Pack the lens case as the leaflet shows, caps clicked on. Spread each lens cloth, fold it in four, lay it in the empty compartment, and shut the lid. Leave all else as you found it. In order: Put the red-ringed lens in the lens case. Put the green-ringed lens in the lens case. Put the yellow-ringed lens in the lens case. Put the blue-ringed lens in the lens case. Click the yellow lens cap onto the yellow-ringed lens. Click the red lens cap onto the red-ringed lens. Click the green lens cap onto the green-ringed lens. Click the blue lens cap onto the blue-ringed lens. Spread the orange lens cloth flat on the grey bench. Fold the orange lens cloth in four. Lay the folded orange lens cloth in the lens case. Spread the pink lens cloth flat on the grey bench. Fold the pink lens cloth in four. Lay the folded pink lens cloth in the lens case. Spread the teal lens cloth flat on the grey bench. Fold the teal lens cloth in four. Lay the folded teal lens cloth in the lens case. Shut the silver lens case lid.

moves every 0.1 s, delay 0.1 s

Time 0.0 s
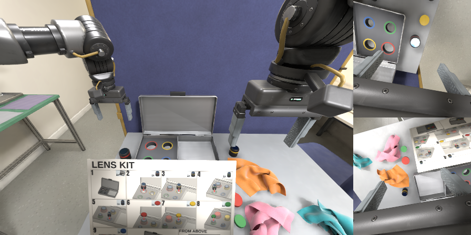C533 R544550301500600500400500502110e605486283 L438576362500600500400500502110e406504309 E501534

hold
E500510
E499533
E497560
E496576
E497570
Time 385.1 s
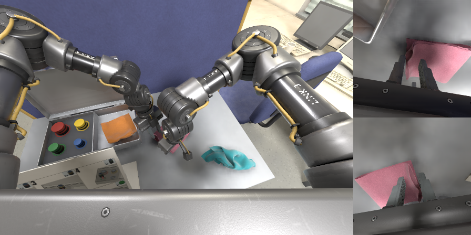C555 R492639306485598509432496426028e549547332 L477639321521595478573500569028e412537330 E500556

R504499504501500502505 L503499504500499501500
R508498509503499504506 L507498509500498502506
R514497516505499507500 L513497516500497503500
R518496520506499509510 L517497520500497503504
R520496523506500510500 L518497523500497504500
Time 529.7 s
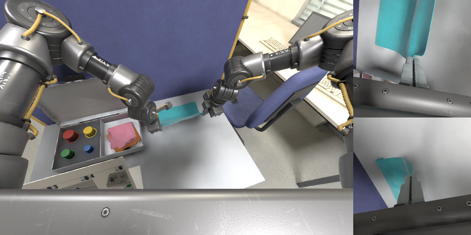C555 R538641351486596524527527408002e597538327 L479641333512594532528528408002e429538333 E500556

R506521476e511527499 L507522476
R506521476 L506522476500499502500
R506521475 L505522476e525526501
R506521475 L506521476499500502500e519532499
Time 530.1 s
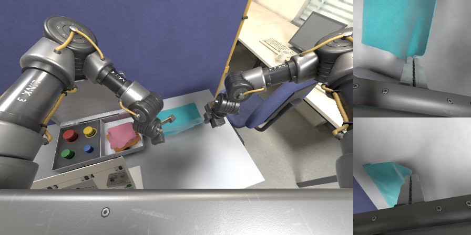C555 R540649343486596524527527408002e600546326 L481649326510594532527528408002e436544334 E500556

R507521475 L506521476499500502500e519532498
R506521475e510526494 L506521476e525529495
R507520475e513531491 L507520474500499502500
R507518475e511528491 L508519475
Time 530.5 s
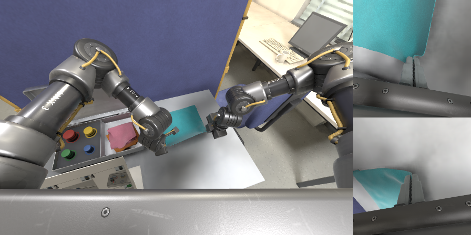C555 R542658332486596524527527408002e605558324 L484659315508595531527528408002e448558332 E500556

R507513480 L507513480500499502500
R503508487 L503509487
R501504494 L501504493499500501500
hold
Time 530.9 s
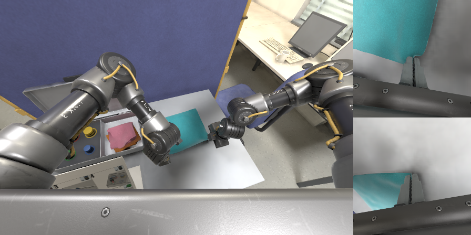C555 R544663326485596524527527408002e606563322 L486663308505595531528529408002e455563330 E500556

hold
hold
hold
hold
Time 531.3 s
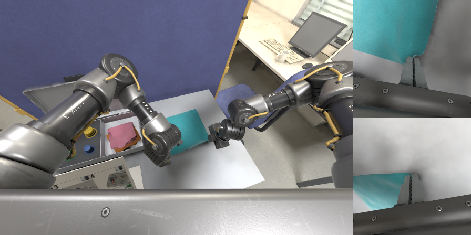C555 R544663325485596524527527408002e607563322 L486664308505595531527528408002e456563330 E500556

R501494498499500499500 L501495498499500499500
R502487497498500499500 L502488497497500499500
R504478495495500499500 L503479495495500499500
R505472493493500498500 L504472494493500498500
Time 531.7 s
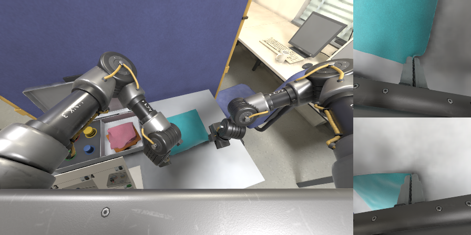C555 R545660324486597522528525407002e607559322 L487661307506596528528526407002e455559331 E500556

R506468493493500497500 L506468493493500498500
R505468493493500497500 L506468493493500498500
R505468494493500498500 L506468493493500498500
R505468495494500498500e500467499 L506468494494500498500
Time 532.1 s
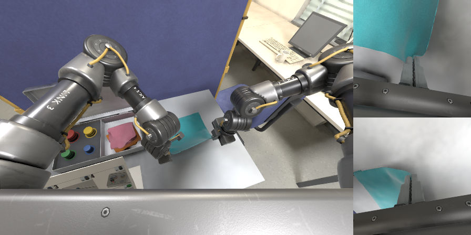C555 R547650322489598515528517406002e607550323 L488650305508598521528518406002e452551332 E500556

R505468495495500499500e501468497 L505468495495500498500
R505467495496500499500e503468495 L505468495496500499500
R504467495496500499500 L504468496496500499500
R504468496496500499500 L505468495496500499500
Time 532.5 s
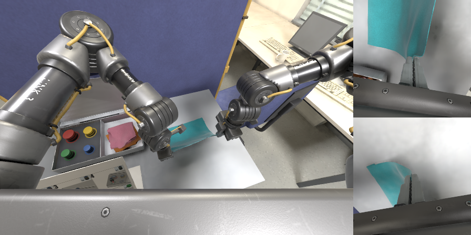C555 R549637320490599508528510405002e608538322 L490638303510598514529511405002e448539332 E500556

R505468496496500498500 L505467495496500499500
R504468496496500498500 L505467495496500499500e491467495
R504468496496500499500 L505467496496500499500e489468494
R504468495496500499500 L504468496496500498500e487471493
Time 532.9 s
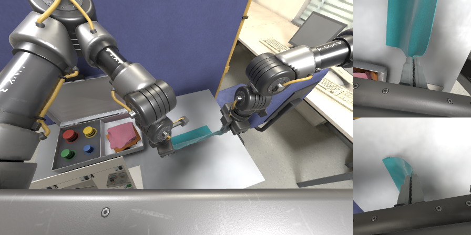C555 R551623318493600502528504404002e610524318 L492623301512599509529505404002e444524330 E500556

R503467495496500499500 L503468495497500498500
R503467495496500499500 L503468495497500498500
R502468496496500499500 L503468495496500498500
R503468495496499499500e502474486 L503468495496500497500
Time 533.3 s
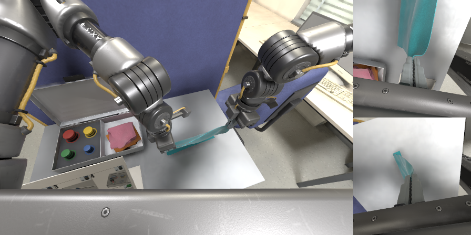C555 R552610317493600498528500404002e612514313 L494611299514599504529500404002e439514327 E500556

R502468495496499498500 L503468495497500497500
R502469496496500499500 L503469495497500498500
R502476497497500499500 L502475496497500499500
R502484498 L502484498498500499500
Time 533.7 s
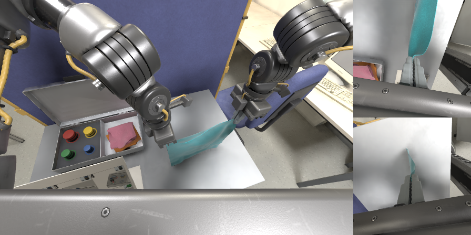C555 R553598315495600493528495404002e613506308 L495599297517598500529495404002e433506324 E500556

R501492499 L501492500
R500497500499500500500
L500500500
hold
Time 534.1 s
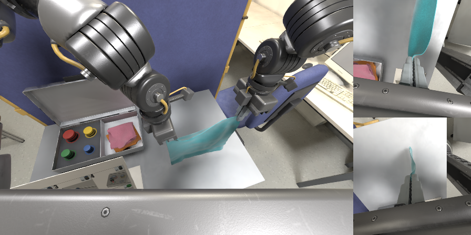C555 R553595314495600492529493404002e613504307 L495596297518598499529494404002e431504323 E500556

hold
hold
hold
hold
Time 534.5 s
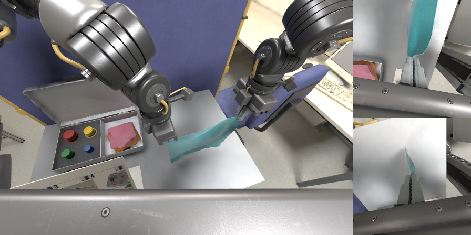C555 R553595315495600491529493404002e613505307 L495596297518598499529494404002e432504323 E500556

hold
hold
hold
hold
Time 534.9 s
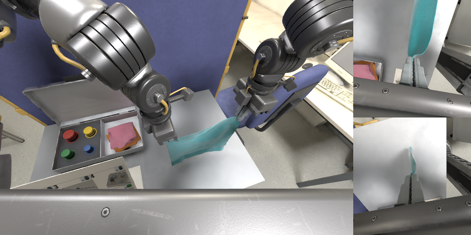C555 R553595314495600491529493404002e613505307 L495596297518598499529494404002e432504323 E500556

hold
hold
hold
hold
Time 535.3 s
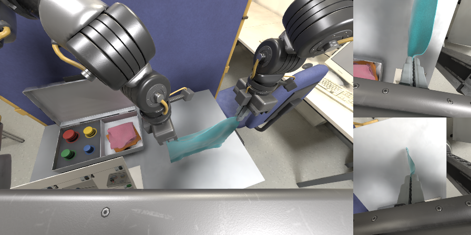C555 R553595314495600491529493404002e613505307 L495596297518598499529494404002e432505323 E500556

hold
hold
hold
hold
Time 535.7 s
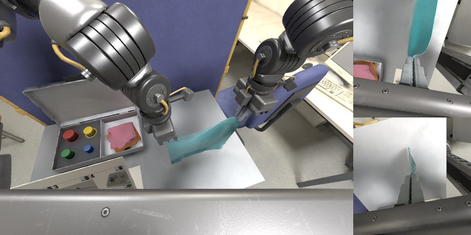C555 R553595314495600491529493404002e613505307 L495596297518598499529494404002e432505323 E500556

hold
hold
hold
hold
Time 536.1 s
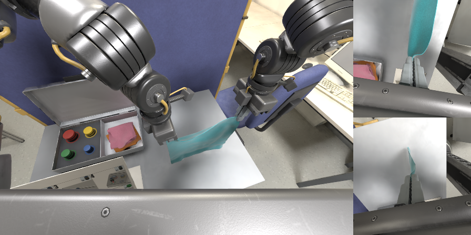C555 R553595314495600491529493404002e613505307 L495596297518598499529494404002e432504323 E500556

hold
R500505501 L499505501
R499510503 L498511503
R497516509 L496516510
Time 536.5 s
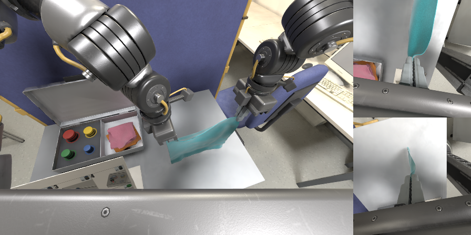C555 R553597315495600491529493404002e613506308 L495598297518598499529494404002e432506324 E500556

R494518516 L494518518e490516507
R491519522 L492518523
R490518524 L491517524
R489517525 L489517524
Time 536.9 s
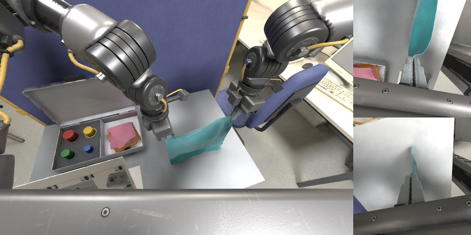C555 R550604322495599491529492404002e609511314 L492604305518598499529494404002e427513327 E500556

R490518524 L489518523
R490519523e483511513 L489519523
R490519523 L490518523
R490519523 L490519523
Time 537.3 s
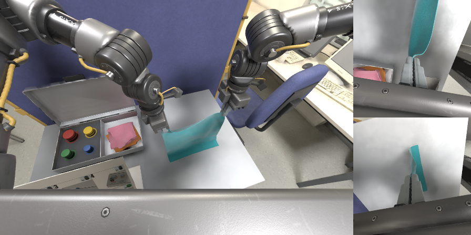C555 R546611332495599491529493404002e602516319 L488611314518598499529494404002e421521329 E500556

R491520522 L490520522
R491521521501500500500 L490521522
R491521521 L491521521
R491522522 L491522521501500500500
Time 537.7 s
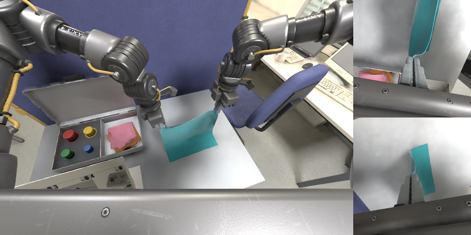C555 R543618339495600491529493404002e598521323 L485618322518598499529494404002e417526329 E500556

R491522522501500500500 L491522522
R491522521 L491522522501500500500e495514501
R491522521502500501500 L491522521501500500500
R491522520 L491522520502500501500
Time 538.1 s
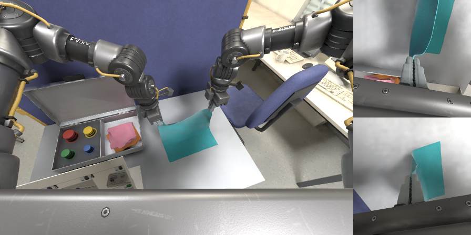C555 R540627347496600492529493404002e592527327 L482627330518598500528495404002e414533330 E500556

R491523520502501501500 L491523520
R492523521502501500500 L492523521502500502500
R492524521503500500500 L491523521
R492524521e482517506 L492523520502500502500
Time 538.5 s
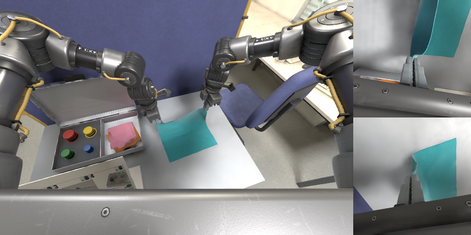C555 R537636356495600494528496404002e586535330 L478636338516599502528497404002e413539331 E500556

R492523520502500501500e482515505 L492523520
R492522520502500501500e482517504 L492523519502500502500
R492523520503500501500e483519503 L491523520
R492524520 L492523520502500502500
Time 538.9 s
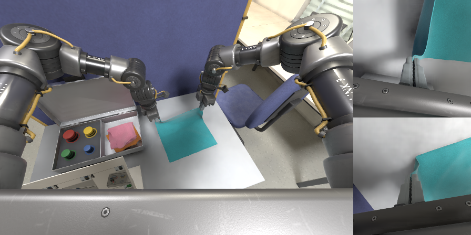C555 R533646365494600497529499404002e577543332 L475646347514599504528500404002e414546332 E500556

R493524519502500501500 L492523520502500502500
R492523519503500501500 L492523519502500502500
R492523519 L492524519502500501500
R492523520502500500500e478528499 L492524520502500501500
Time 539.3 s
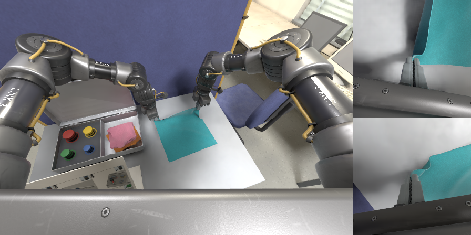C555 R531654371493600499529502404002e572549333 L472654354511599505528502404002e416551332 E500556

R492523520502500500500e477530498 L492522520
R494518516 L494517516
R496511511 L496511510
R498504505 L499505505
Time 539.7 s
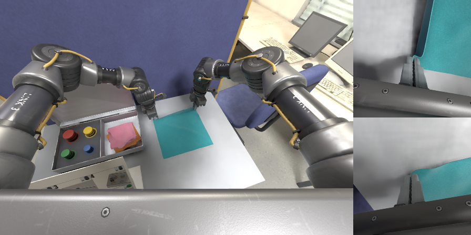C555 R528663378493600501528503404002e562561332 L470663361511599507528503404002e418558332 E500556

hold
R500500500
hold
hold
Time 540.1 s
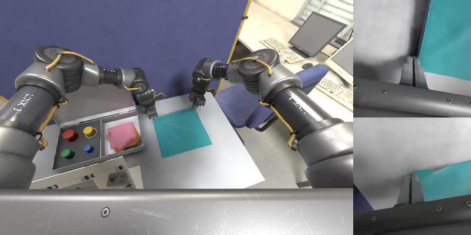C555 R528663379493600502528504404002e561561332 L469663362511599507528503404002e419558332 E500556

hold
R500501502502500501500 L498501502502500501500
R499502504504500501500 L496502504504500502500
R499503505505500501500 L497503505505500502500
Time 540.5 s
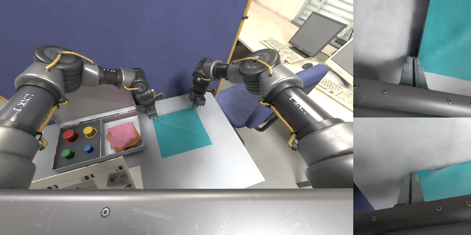C555 R528664380492600504528506404002e562562332 L469663362510599509528506404002e419558332 E500556

R499502504505500501514 L498503505505500502514
R499501505505500502507 L498502505505500502507
R499500506505500502515 L498501505505500501512
R498500507504500502500 L498499506504500501500
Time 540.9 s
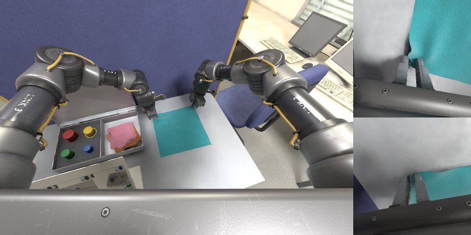C555 R527664382490599509528512405008e565562332 L468664364508599515528512405015e419558332 E500556

R498500507503500501517 L498499507504500501517
R497499509 L498499509503500501500
R497499510502500501505 L497500511503500501507
R496499511503500501500 L497500511
